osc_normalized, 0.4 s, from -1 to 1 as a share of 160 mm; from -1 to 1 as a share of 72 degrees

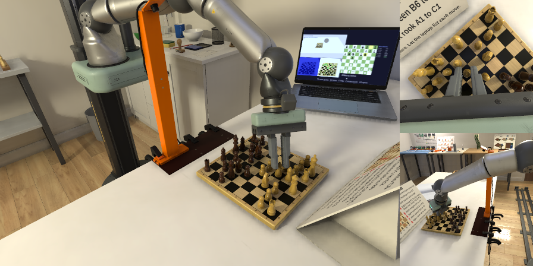R 796 67 794, 33 -24 -91, -59 -81 0, 14. Camera 1032 -346 1169, -67 52 -53, 65 76 -7

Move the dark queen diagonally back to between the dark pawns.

[-0.045, -0.047, 0.190, 0.003, 0.005, -0.007, 0.74]
